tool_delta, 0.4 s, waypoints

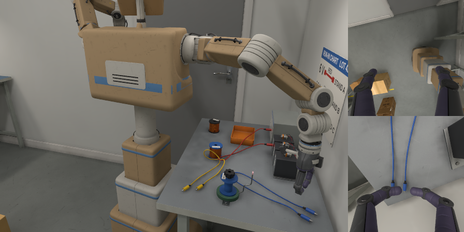R 411 536 645, 4 100 -3, 72 -1 70, 16, tips 0 -16 130, 0 16 130. L -321 280 1548, 0 100 0, 89 0 -46, 126, tips 0 75 146, 0 -74 147. Base. Camera 604, 0 39 92, 100 1 0

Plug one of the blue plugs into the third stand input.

R470500531501498506499t500500500i500500500 L501500500 B500500500
